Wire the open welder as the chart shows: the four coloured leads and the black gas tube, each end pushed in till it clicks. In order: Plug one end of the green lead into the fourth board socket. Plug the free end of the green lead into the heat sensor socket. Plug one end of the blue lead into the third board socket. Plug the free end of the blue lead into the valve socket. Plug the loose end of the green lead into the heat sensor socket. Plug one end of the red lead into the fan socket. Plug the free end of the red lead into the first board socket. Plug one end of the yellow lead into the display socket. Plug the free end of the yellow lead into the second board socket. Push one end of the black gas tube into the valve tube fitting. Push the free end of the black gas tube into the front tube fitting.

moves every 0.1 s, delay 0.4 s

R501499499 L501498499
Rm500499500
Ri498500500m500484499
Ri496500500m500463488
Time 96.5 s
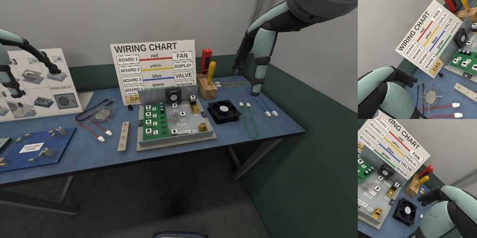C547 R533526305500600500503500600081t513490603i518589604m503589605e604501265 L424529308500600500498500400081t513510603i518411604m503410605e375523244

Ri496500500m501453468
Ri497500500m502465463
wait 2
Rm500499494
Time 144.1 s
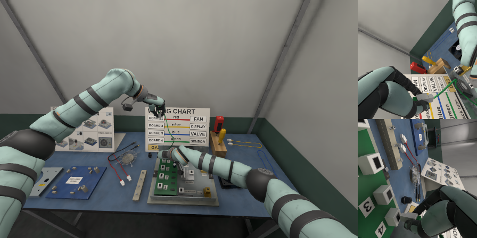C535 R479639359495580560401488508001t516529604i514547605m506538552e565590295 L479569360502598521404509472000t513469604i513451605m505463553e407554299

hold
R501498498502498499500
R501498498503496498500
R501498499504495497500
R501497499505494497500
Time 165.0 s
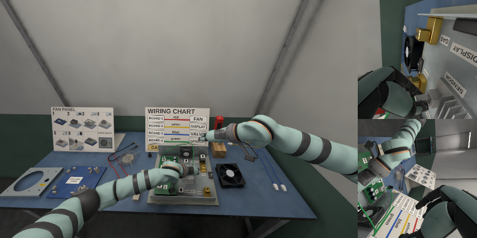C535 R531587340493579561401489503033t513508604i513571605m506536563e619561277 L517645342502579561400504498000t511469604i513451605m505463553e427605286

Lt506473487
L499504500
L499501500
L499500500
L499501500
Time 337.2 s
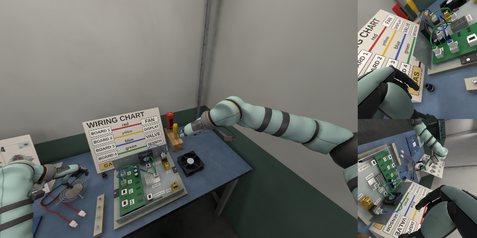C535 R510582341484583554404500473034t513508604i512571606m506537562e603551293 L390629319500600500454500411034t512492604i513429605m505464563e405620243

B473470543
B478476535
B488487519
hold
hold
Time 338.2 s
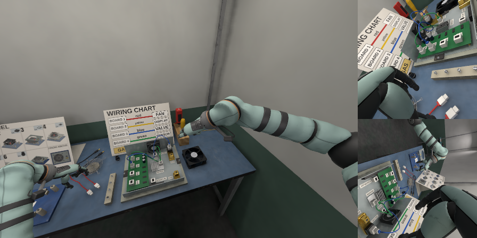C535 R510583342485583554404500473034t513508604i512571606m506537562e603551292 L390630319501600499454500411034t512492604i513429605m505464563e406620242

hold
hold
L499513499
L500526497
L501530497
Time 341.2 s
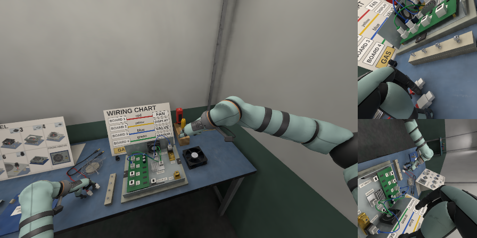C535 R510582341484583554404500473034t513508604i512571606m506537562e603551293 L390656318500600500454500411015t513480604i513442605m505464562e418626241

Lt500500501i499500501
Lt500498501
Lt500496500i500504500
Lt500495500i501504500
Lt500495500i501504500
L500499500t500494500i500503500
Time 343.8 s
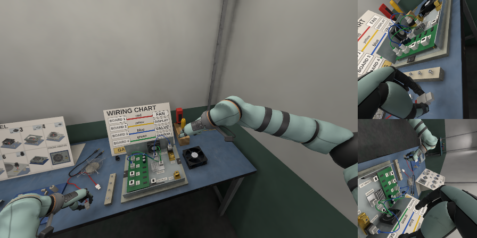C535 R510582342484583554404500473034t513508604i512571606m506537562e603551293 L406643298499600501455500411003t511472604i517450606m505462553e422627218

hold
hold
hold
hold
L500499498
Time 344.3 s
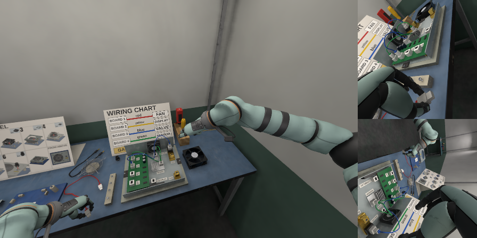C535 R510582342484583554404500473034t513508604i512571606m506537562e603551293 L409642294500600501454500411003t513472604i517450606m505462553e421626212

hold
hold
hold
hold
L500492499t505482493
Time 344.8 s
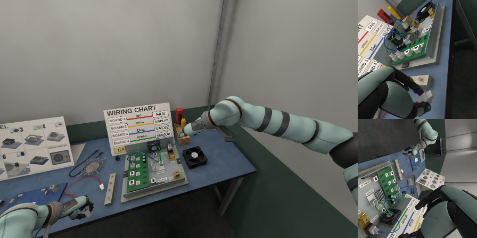C535 R510582342484583554404500473034t513508604i512571606m506537562e603551293 L409642294500600501454501411004t514472604i517450606m505462553e421626212

L500483499
L500474498
L501465498e472490503
L501457498e464484507
L501452499e456477509
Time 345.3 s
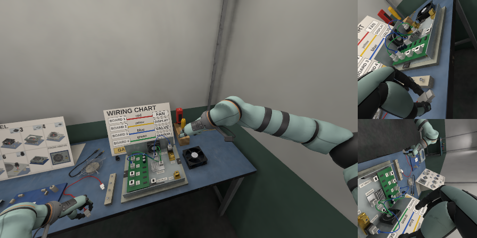C535 R510582342484583554404500473034t513508604i512571606m506537562e603551293 L409639294500600500454500411004t516472604i517450606m505462553e418625212

L503451502500501498500e454472513
L507452505500502495500e456469519
L513454510499503492500e462470525
L519457513499504490500e469471530
L523458515499505489500e475472534
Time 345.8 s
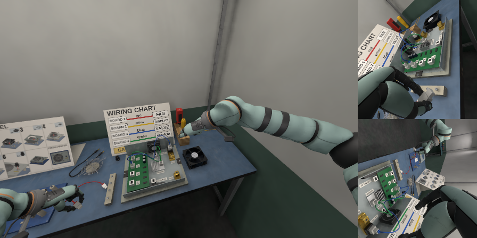C535 R510582342484583554404500473034t513508604i512571606m506537562e603551293 L410616294500600500454501411004t517472604i517450606m505462553e397615216

L525458516498506489500e480473537
L520458514498507490500
L514459511498507491500
L512460508497506493500e488469527
L513460507497506495500e490467528
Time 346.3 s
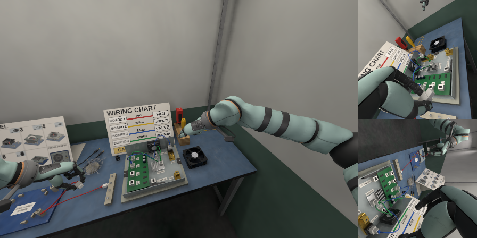C535 R510582342484583554404500473034t513508604i512571606m506537562e603550293 L420592301517598496447506415004t518472604i517450606m505462553e380598232

L513460508497506497500t500482493i500520491e492463528
L515460509497505499500e494460527
L521459512497503500500e498456530
L527459514497502502500i502519492e504455535
L530459516498502503500e511455539
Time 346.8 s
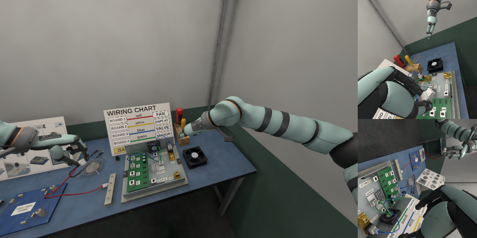C535 R510582341485583554404500473034t513508604i512571606m506537562e603551293 L428571306526596487438507422004t518472604i516450606m505462553e373578248

L531459518499501504500e515459538
L531460519500498504500e521464539
L530460519500497505500e527467540
L531460519501496505500i499520491e531466538
Re499501501 L531461519502494506500e534467533
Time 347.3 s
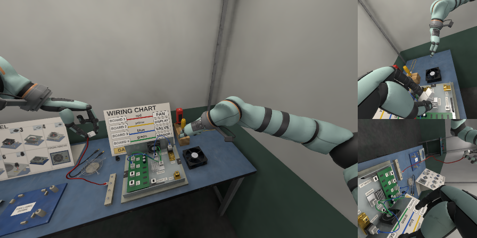C535 R510582341485583554404500473034t513508604i512571606m506537562e603551293 L441549315520596480434498425004t517472604i517450606m505462553e376552267

L531461518503493506500
L532461518504491505500
L532461517505490505500
L531461517506489504500
L530459518507487503500
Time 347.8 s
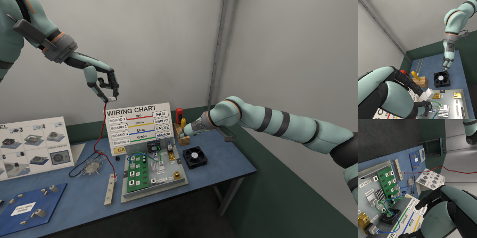C535 R510582341484583554404500473034t513508604i512571606m506537562e603550293 L457527326512598481442491419004t517472604i516450606m505462553e393532285

L529459518507487502500
L527461515507489502500
L524464512506492502500
L519471509504495501500
L514480506
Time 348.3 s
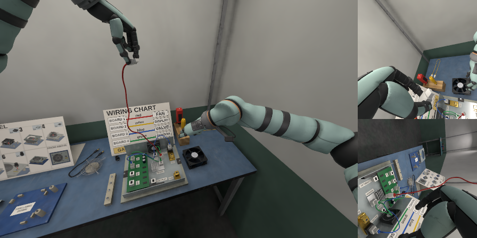C535 R510582341484583554404500473034t513508604i512571606m506537562e603550293 L472505337508599491462495408004t517472604i516450606m505462553e414511291

L512490505
L511497505
L509498504
R496499499 L507498502
R477498501
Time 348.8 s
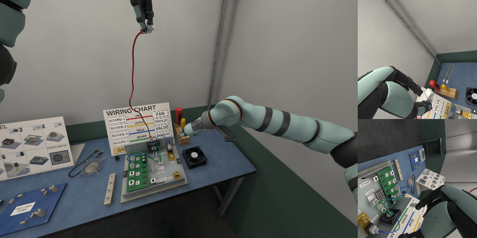C535 R510582341484582554404499473034t513508604i512571606m506537562e602550293 L482492343507600497469499405004t517472604i516450606m505462553e432501290

R460498503
R469499502500501499500
hold
R498498498
hold
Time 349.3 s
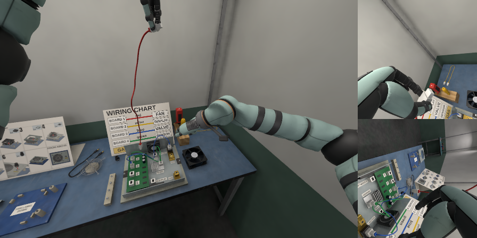C535 R501582342484583554404499473034t513508604i512571606m506537562e595550297 L485492344507600497469500405004t517472604i516450606m505462553e435501290

Lt500482494
hold
R499499499
R498500499 L499499499
hold
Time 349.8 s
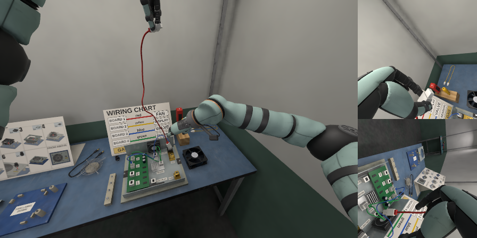C535 R498582342485583554403500474034t513508604i512571606m506537562e593550298 L485492344507600498469500405004t516472604i516450606m505462553e435501290

hold
hold
hold
R500498498
hold
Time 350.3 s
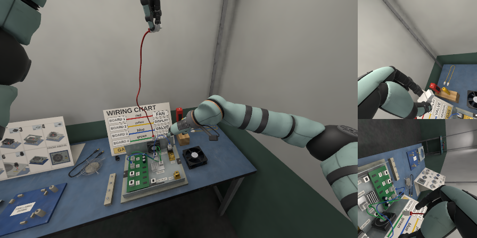C535 R498582342485583554403500474034t513508604i512571606m506537562e593550298 L485492345507600497469500405004t515473605i516450605m505462553e436501290

Lt503481493
hold
hold
hold
hold
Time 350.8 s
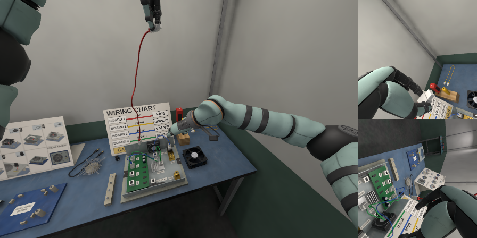C535 R498582342485583554403500474034t513508604i512571606m506537562e593550298 L485492345507600497469500405004t515473605i516450605m505462553e436501290

hold
hold
hold
hold
hold
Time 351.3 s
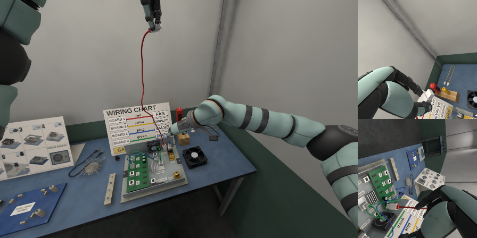C535 R498582342485583554403500474034t513508604i512571606m506537562e593550298 L485492345507600497469500405004t516473605i516450605m505462553e436501290

hold
hold
hold
hold
hold
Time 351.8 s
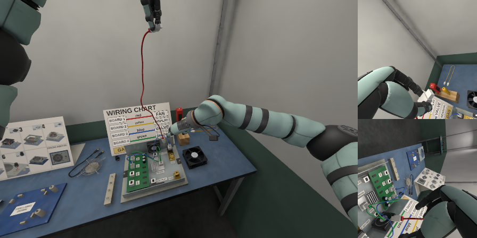C535 R498582342485583554403500474034t513508604i512571606m506537562e593550298 L485492345507600497469500405004t516473605i516450605m505462553e436501290

hold
hold
hold
hold
hold
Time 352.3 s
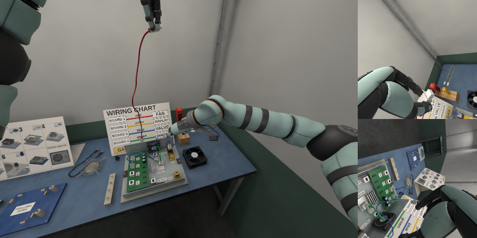C535 R498582342485583554403500474034t513508604i512571606m506537562e593550298 L485492345507600497469500405004t516473605i516450605m505462553e436501290

hold
hold
hold
hold
hold
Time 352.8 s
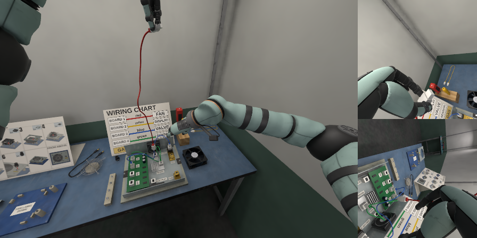C535 R498582342485583554403500474034t513508604i512571606m506537562e593550298 L485492345507600497469500405004t516473605i516450605m505462553e436501290

hold
hold
hold
hold
hold
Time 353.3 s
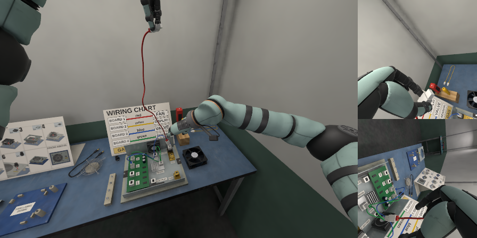C535 R498582342485583554403500474034t513508604i512571606m506537562e593550298 L485492345507600497469500405004t516473605i516450605m505462553e436501290

hold
hold
hold
hold
hold
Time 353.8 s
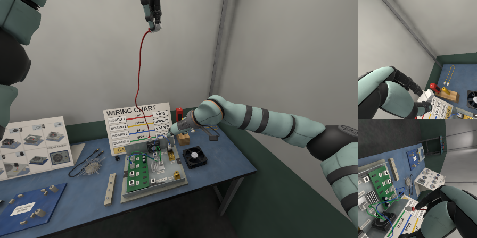C535 R498582342485583554403500474034t513508604i512571606m506537562e593550298 L485492345507600497469500405004t516473605i516450605m505462553e436501290

hold
hold
hold
hold
hold
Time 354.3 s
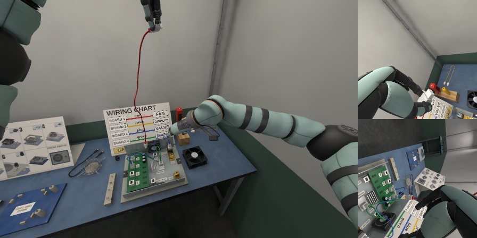C535 R498582342485583554403500474034t513508604i512571606m506537562e593550298 L485492345507600497469500405004t516473605i516450605m505462553e436501290

hold
hold
hold
hold
hold
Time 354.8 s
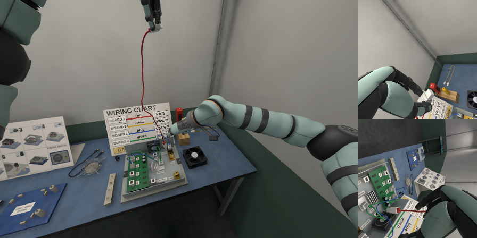C535 R498582342485583554403500474034t513508604i512571606m506537562e593550298 L485492345507600497469500405004t516473605i516450605m505462553e436501290

hold
hold
hold
hold
hold
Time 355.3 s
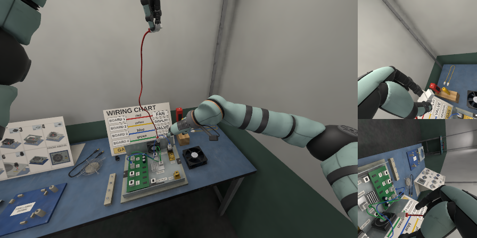C535 R498582342485583554403500474034t513508604i512571606m506537562e593550298 L485492345507600497469500405004t516473605i516450605m505462553e436501290

hold
hold
hold
hold
hold
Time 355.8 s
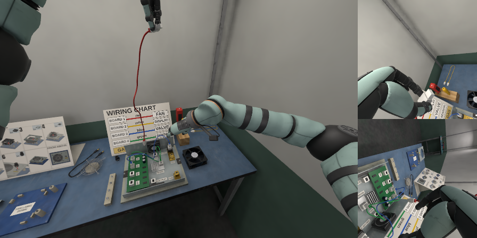C535 R498582342485583554403500474034t513508604i512571606m506537562e593550298 L485492345507600497469500405004t516473605i516450605m505462553e436501290

hold
hold
hold
hold
hold
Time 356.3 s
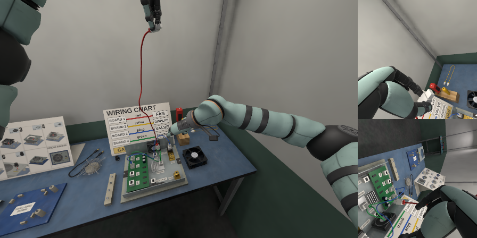C535 R498582342485583554403500474034t513508604i512571606m506537562e593550298 L485492345507600497469500405004t516473605i516450605m505462553e436501290

hold
hold
hold
hold
hold
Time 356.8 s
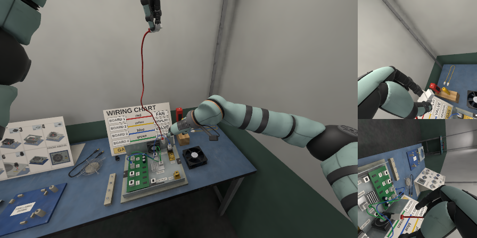C535 R498582342485583554403500474034t513508604i512571606m506537562e593550298 L485492345507600497469500405004t516473605i516450605m505462553e436501290

hold
hold
hold
hold
hold
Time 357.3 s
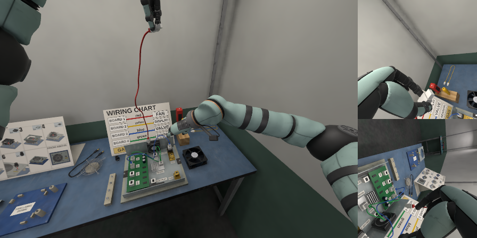C535 R498582342485583554403500474034t513508604i512571606m506537562e593550298 L485492345507600497469500405004t516473605i516450605m505462553e436501290

hold
hold
hold
hold
hold
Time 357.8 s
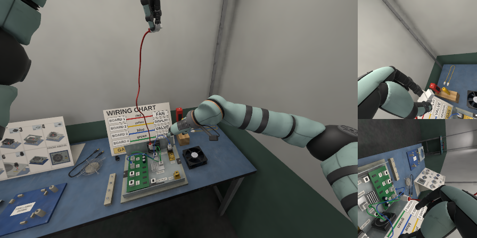C535 R498582342485583554403500474034t513508604i512571606m506537562e593550298 L485492345507600497469500405004t516473605i516450605m505462553e436501290

hold
hold
hold
hold
hold
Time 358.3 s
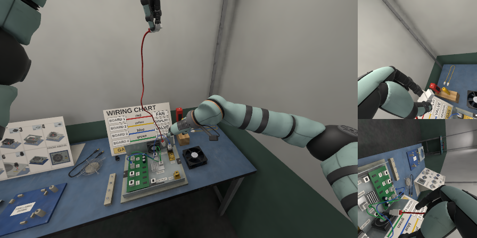C535 R498582342485583554403500474034t513508604i512571606m506537562e593550298 L485492345507600497469500405004t516473605i516450605m505462553e436501290

hold
hold
hold
hold
hold
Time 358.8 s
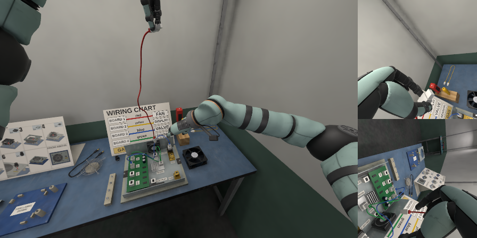C535 R498582342485583554403500474034t513508604i512571606m506537562e593550298 L485492345507600497469500405004t516473605i516450605m505462553e436501290

hold
hold
hold
hold
hold
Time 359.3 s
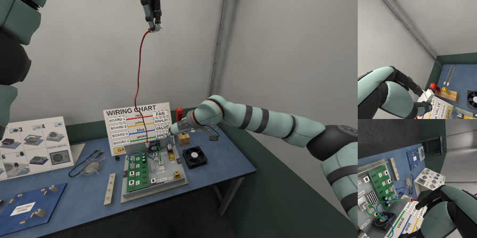C535 R498582342485583554403500474034t513508604i512571606m506537562e593550298 L485492345507600497469500405004t516473605i516450605m505462553e436501290

hold
hold
hold
hold
hold
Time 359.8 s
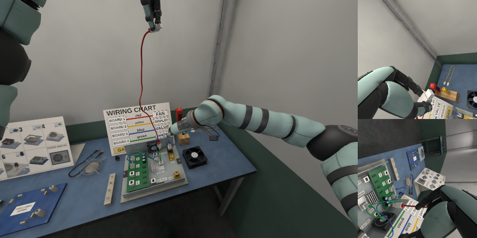C535 R498582342485583554403500474034t513508604i512571606m506537562e593550298 L485492345507600497469500405004t516473605i516450605m505462553e436501290

hold
hold
hold
hold
hold
